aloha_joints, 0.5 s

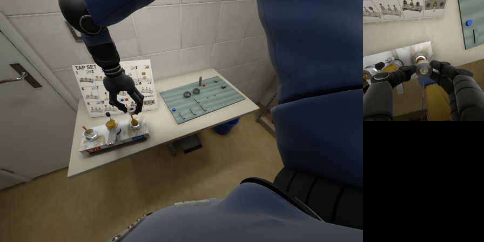R joints 125 11 -111 116 -64 26 -62, 597 86 181, -1 -3 -100, -24 -97 3, 30, tips 0 -28 176, 15 25 178, -15 25 178. Torso joints 578. Base. Camera 130 -23 590, 62 -18 -77, -28 -96 0
[2.182, 0.194, -1.935, 2.021, -1.125, 0.450, -1.089, 0.20, 0.000, -0.028, 0.176, 0.015, 0.025, 0.178, -0.015, 0.025, 0.178, 0.578, 0.000, 0.000, 0.000]

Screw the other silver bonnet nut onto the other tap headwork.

[2.138, 0.170, -1.952, 2.018, -1.102, 0.401, -1.075, 0.10, 0.000, -0.009, 0.169, 0.015, 0.010, 0.173, -0.015, 0.009, 0.173, 0.578, 0.000, 0.000, 0.000]
